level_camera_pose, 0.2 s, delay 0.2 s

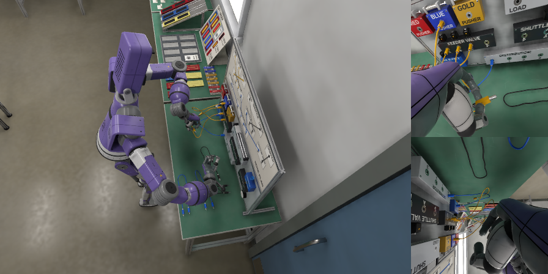R 172 1343 705, 37 -39 84, -43 73 53, 6, tips 18 32 106, 18 62 107, 6 44 74, -10 41 66. L 41 1382 891, 0 97 -25, -79 -15 -60, 0, tips 18 -35 106, 20 -56 108, 7 -45 62, -10 -43 55. Base. Camera 1576, 7 85 52, 100 -8 0
R543836426537461584457573553006t500500500i500500500m500500500r500500500 L510846473500597475421485440000t500500500i500500500m500500500r500500500 B500500500

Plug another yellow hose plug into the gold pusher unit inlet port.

R543836426537461584457573553007t500499500i501501500m500500501 L512842472501596474427483434000t503489494i500510494
